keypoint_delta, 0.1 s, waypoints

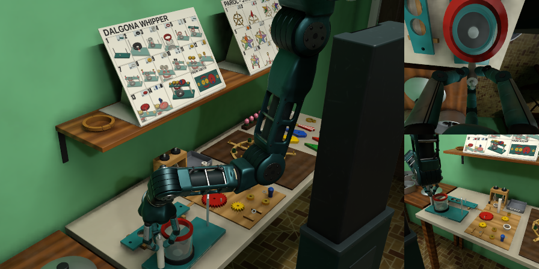R -115 787 899, 1 100 0, 47 0 -88, 14, tips 0 -14 152, 13 8 152, -13 8 152. Base. Camera 1698, 0 45 89, 100 0 0

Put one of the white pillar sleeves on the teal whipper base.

R501509500506499488493499512t501509495i485490491m513496494
